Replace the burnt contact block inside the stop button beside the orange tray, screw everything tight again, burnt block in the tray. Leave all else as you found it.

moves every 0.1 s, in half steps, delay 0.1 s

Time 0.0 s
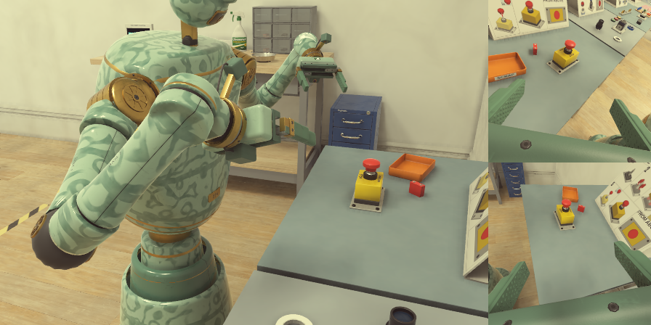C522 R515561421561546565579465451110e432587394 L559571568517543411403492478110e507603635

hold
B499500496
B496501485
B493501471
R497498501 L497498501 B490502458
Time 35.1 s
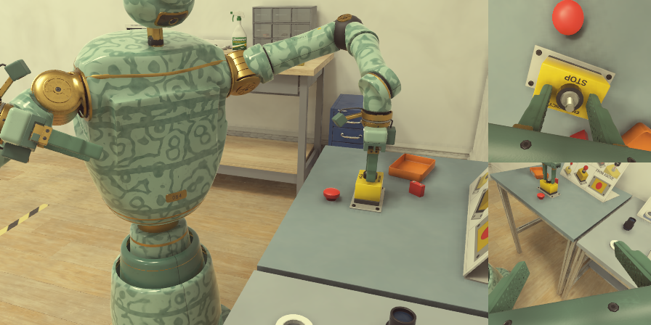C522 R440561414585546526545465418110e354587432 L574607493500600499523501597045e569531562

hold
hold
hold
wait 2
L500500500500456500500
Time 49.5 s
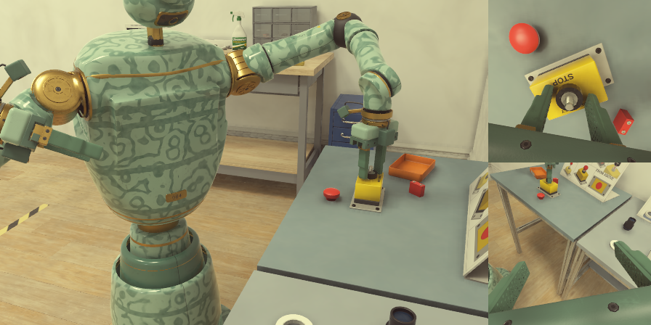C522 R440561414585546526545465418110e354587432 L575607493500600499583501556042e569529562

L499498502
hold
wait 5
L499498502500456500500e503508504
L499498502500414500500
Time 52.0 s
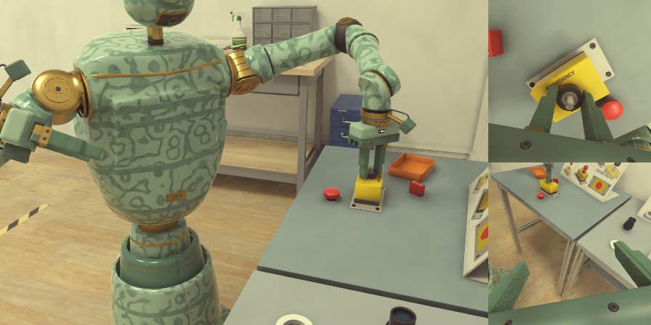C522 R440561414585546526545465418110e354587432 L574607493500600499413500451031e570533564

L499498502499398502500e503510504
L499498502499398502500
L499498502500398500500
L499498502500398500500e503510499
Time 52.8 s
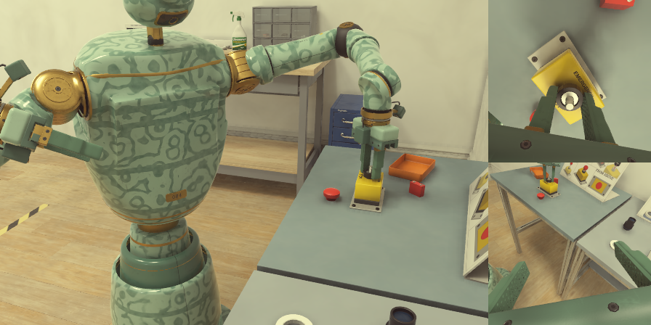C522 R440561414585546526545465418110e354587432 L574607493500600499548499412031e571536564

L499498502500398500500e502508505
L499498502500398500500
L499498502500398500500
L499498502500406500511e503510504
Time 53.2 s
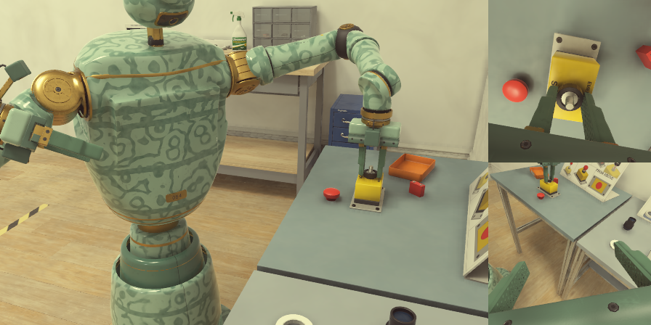C522 R440561414585546526545465418110e354587432 L574606493500600499596500471031e571537565

L499498502500442500500
L499498502500480500500
hold
L500498500500508500500
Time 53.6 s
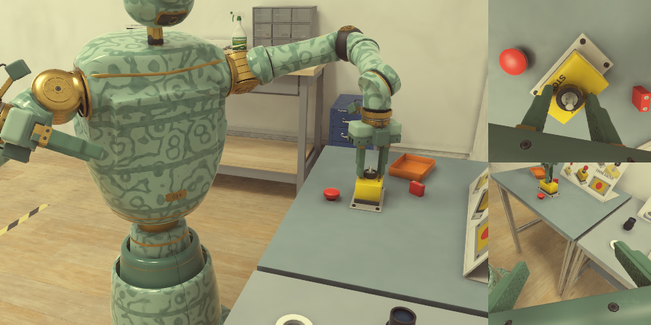C522 R440561414585546526545465418110e354587432 L574606493500600499599500517042e572539565

L500498500500544500500
L499500502500582500500
L499500502500600500500
L500498500500602500500e499496502
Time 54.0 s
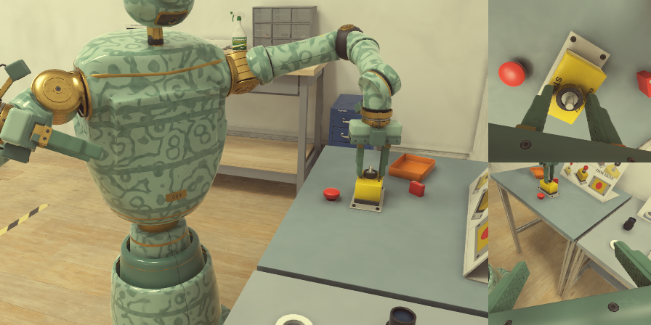C522 R440561414585546526545465418110e354587432 L574606493500600499599500484042e571538565

L500498500500602500500
L499500502500602500500
L499498502500602500500
L500498500500600500500e499496502
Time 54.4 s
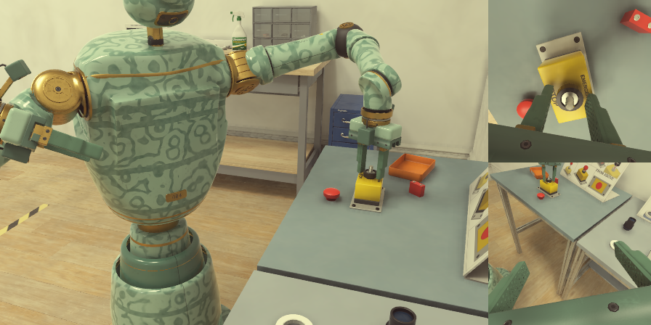C522 R440561414585546526545465418110e354587432 L574606493500600499559500419042e571536564

L500500500498602499500
L500500500498602499500
L499498502500602500500
L499498502500600500500e500500496
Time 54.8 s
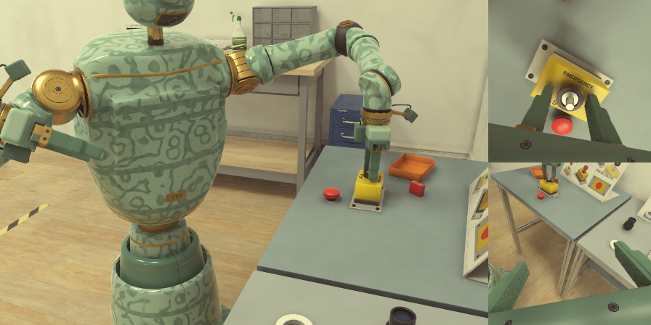C522 R440561414585546526545465418110e354587432 L574606493500600499485499401042e571535564

L500498500500600500500
L500500500500600500500
L500498500500602500500
L499498502500602500500e499498502
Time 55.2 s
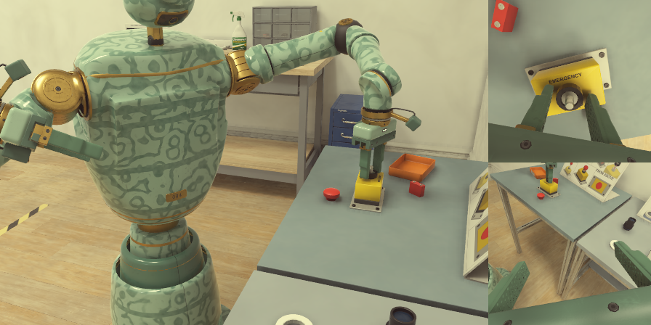C522 R440561414585546526545465418110e354587432 L574606493500600499420499440042e570533564

L499500502498602499500
L499500502500602500500
L500498500500602500500
L500498500500600500500e500498500
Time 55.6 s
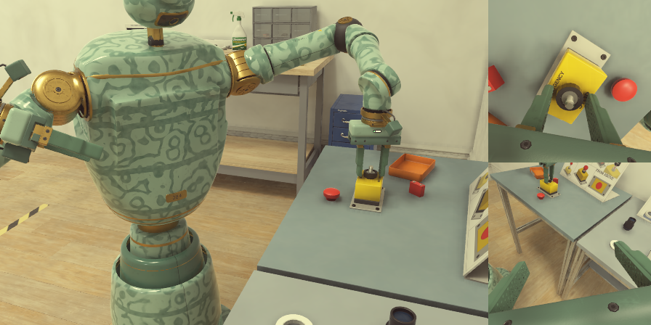C522 R440561414585546526545465418110e354587432 L574606493500600499401500514042e570532563

L499500502500602500500
L499500502500602500500
L500498500500602500500
L500498500500602500500e499498502
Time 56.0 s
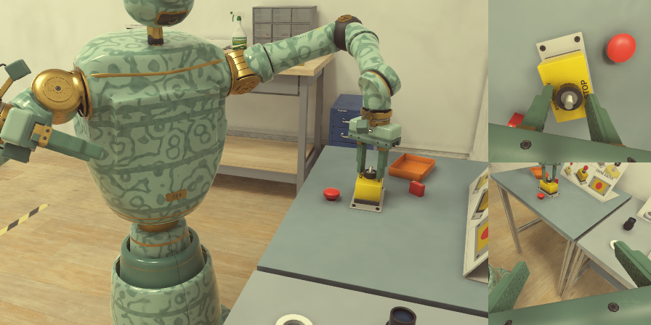C522 R440561414585546526545465418110e354587432 L574606493500600499439501580042e570531563

L499500502500600500500
L499500502500602500500
L500498500500600500500e500500500
L500498500500600500500
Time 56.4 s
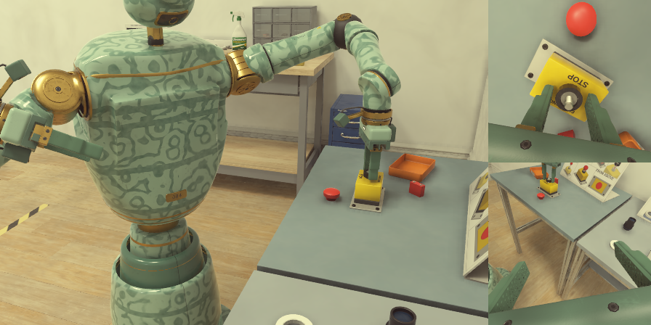C522 R440561414585546526545465418110e354587432 L574606493500600499513501599042e569530563

L499500502500602500500
L499498502500596500500
L499498502500558500500
L500498500500518500500
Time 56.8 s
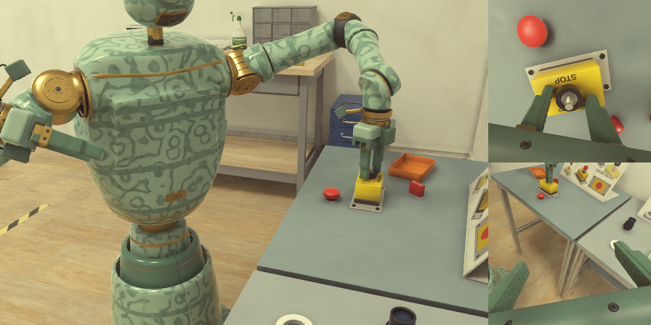C522 R440561414585546526545465418110e354587432 L574606493500600499578501563042e569529563

hold
L500500500500500500477
hold
hold
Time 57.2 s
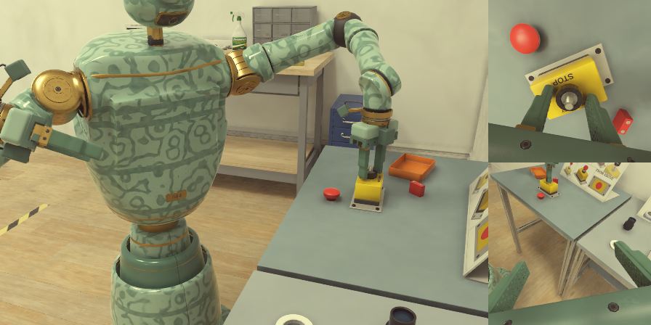C522 R440561414585546526545465418110e354587432 L574606493500600499583501556042e569529563

hold
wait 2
L499498502500454500500e503508504
L499498502500410500500
L499498502500394500500
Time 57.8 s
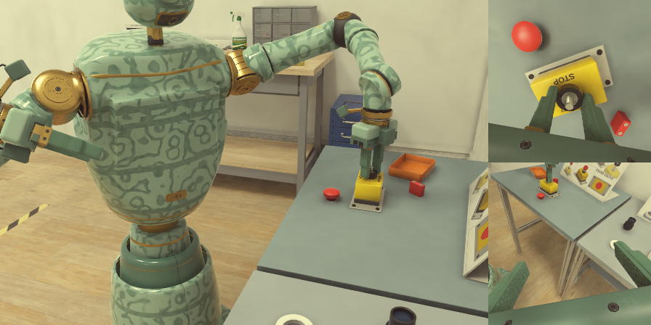C522 R440561414585546526545465418110e354587432 L574606493500600499574501567031e569530563

L499498502500392500500
L499498502500394500500e502506501
L499498502500394500500
L499498502500394500500
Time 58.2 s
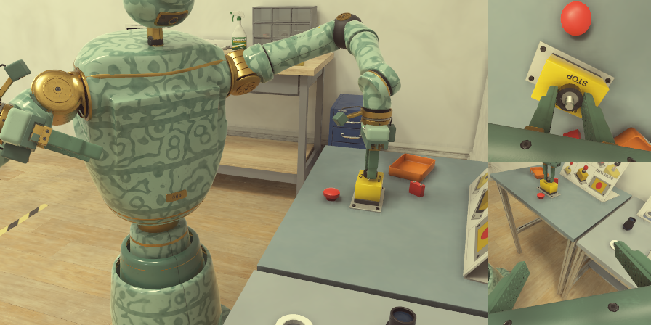C522 R440561414585546526545465418110e354587432 L574606493500600499502501600031e569530563

L499498502500394500500e503508499
L499498502500394500500
L499498502499394502500
L499498502499396502500
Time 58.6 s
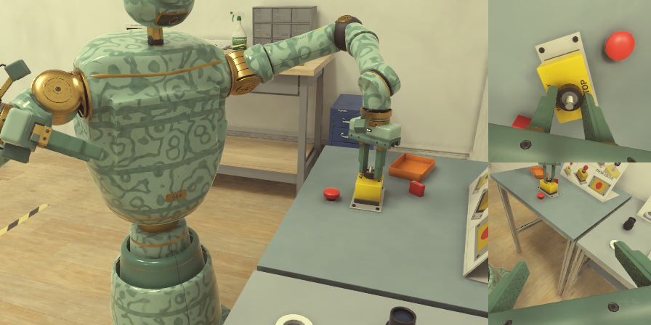C522 R440561414585546526545465418110e354587432 L574606493501600499428501570031e570532563

L499498502500394500500e502506501
L499496502502392501500
L499494502499394502500
L499494502500394500500e502506501
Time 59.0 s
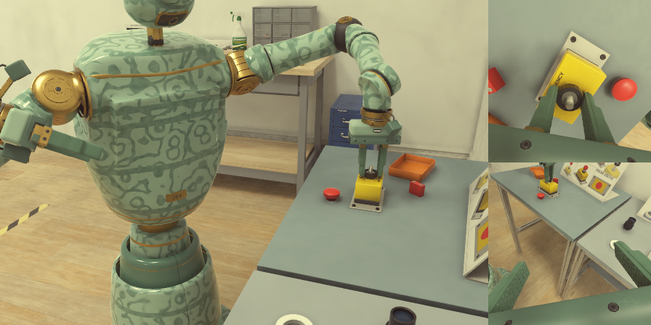C522 R440561414585546526545465418110e354587432 L574606493500600499400500496031e570533564

L499494502500400500500
L499498502500438500500
hold
hold
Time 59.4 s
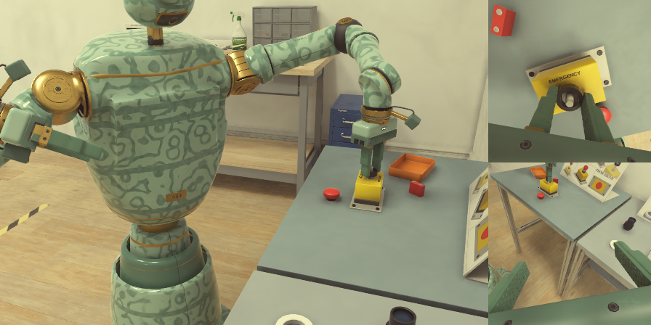C522 R440561414585546526545465418110e354587432 L574605493500600499424499435031e570533564

hold
L499478502500516500500
L496456503500532500500
L484444512500536500500
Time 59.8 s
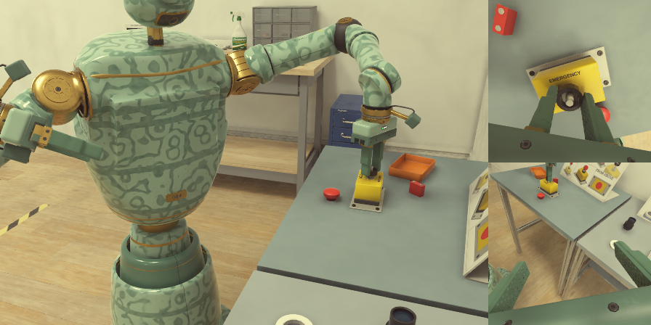C522 R440561414585546526545465418110e354587432 L574604493500600499421499438031e570533565

L471450525500536500500
L453490541500538500500e497512544
L440532552502538501500e502532547
L445558548502536501500e504538539
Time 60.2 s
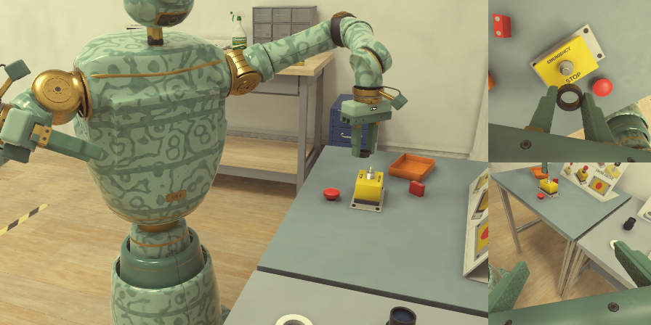C522 R440561414585546526545465418110e354587432 L568595498501600498407500463031e568531571

L456568535500536500500
L471570525500538500500
L483564516500538500500
L491552509500536500500
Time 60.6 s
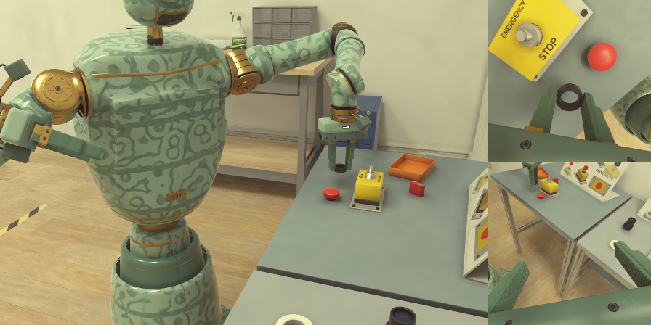C522 R440561414585546526545465418110e354587432 L559610507501600499400501491031e569538577

L495542504500534500500
L497532501500522500500
L500522500500506500514
hold
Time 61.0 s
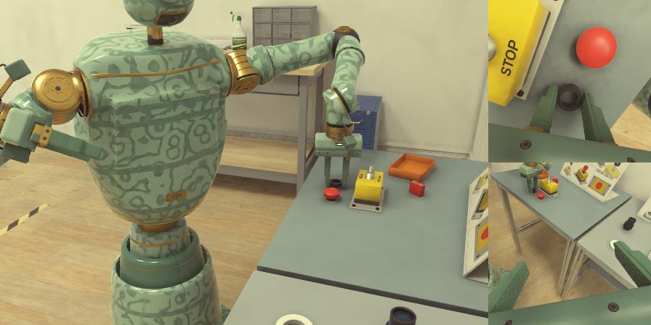C522 R440561414585546526545465418110e354587432 L557620508501600499401501514031e570540575

hold
hold
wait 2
L499500502
L499496502
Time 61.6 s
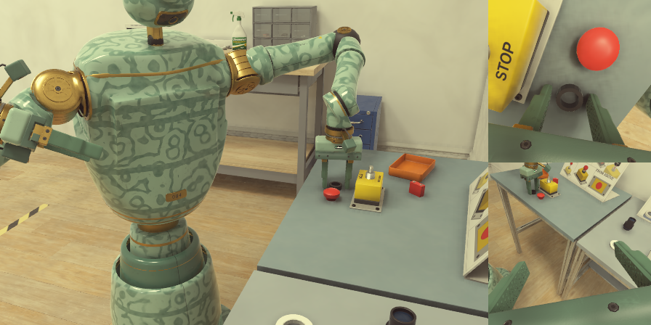C522 R440561414585546526545465418110e354587432 L557621508501600499401501514045e570540574

L500476500497500501500
L501452498495502502504
L509432496488504505500e490512544
L516424491480504508506
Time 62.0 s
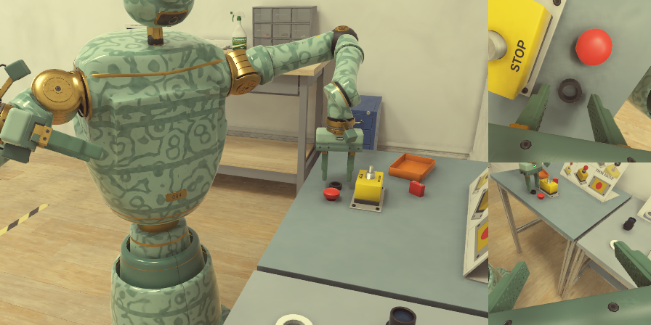C522 R440561414585546526545465418110e354587432 L558614507500600496401500515049e570540578

L522440489472506510500
L523458487468508510506
L525474486465508511500
L526486485465508511506
